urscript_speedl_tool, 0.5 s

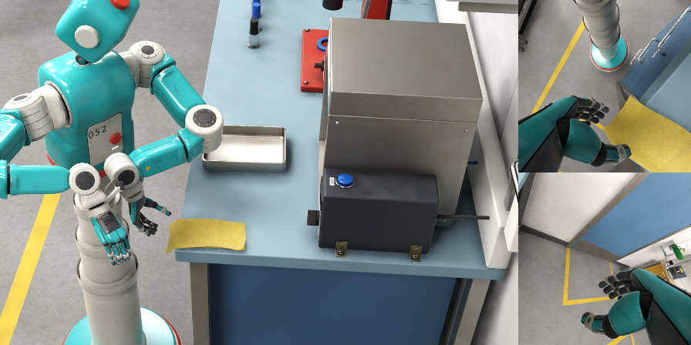R -248 1216 1119, 0 100 0, 67 0 -75, 34, tips 10 9 82, 14 52 83, 3 53 83, -8 53 80, -18 55 72. L -186 1295 1286, 82 58 -4, 58 -82 -3, 44, tips 10 -4 82, 14 -58 83, 2 -58 83, -8 -58 80, -18 -59 72. Camera 2215, 2 67 74, 100 -2 0

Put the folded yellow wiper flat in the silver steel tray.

speedl(in_tool([0.000, 0.000, 0.000, 0.00, 0.00, 0.00]), a=5) # right
rq_move(118) # right
set_thumb([0.000, 0.000, 0.000]) # right
set_index([0.000, 0.000, 0.000]) # right
set_middle([0.000, 0.000, 0.000]) # right
set_ring([0.000, 0.000, 0.000]) # right
set_little([0.000, 0.000, 0.000]) # right
speedl(in_tool([-0.004, -0.054, 0.066, 0.00, 0.00, 0.00]), a=5) # left
rq_move(80) # left
set_thumb([0.000, 0.000, 0.000]) # left
set_index([0.000, 0.000, 0.000]) # left
set_middle([0.000, 0.000, 0.000]) # left
set_ring([0.000, 0.000, 0.000]) # left
set_little([0.000, 0.000, 0.000]) # left
